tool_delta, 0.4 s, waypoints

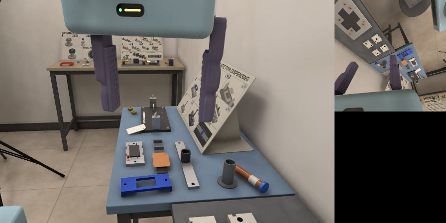R -43 67 191, 1 100 3, -97 0 22, 72. Camera 436, 1 39 92, 100 -2 0

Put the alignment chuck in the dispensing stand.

R401534505504493556500
